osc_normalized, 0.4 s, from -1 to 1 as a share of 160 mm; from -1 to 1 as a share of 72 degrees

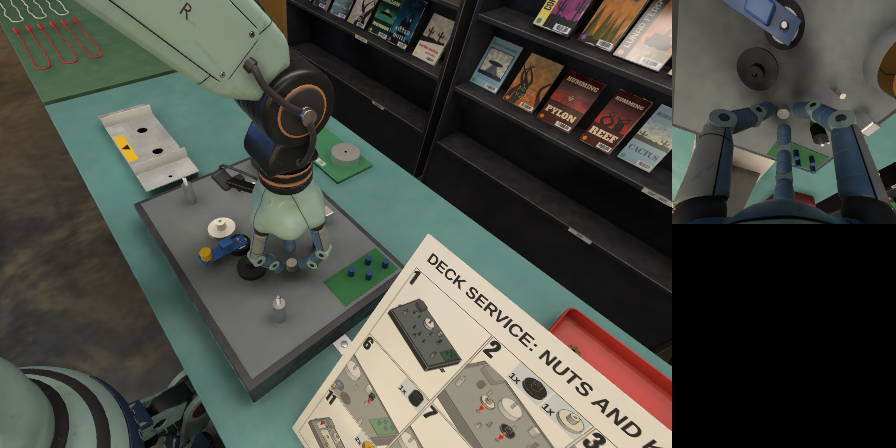R 321 -38 877, 0 0 -100, 100 -7 0, 24, tips 0 -21 146, 17 10 146, -17 10 146. Base. Camera 138 -286 1295, 49 45 -75, 72 -69 6

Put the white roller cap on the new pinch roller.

[0.000, 0.001, -0.037, 0.000, 0.000, 0.000, 0.63, 0.000, 0.000, 0.000, 0.000, 0.000, 0.000, 0.000, 0.000, 0.000, 0.000, 0.000, 0.000]
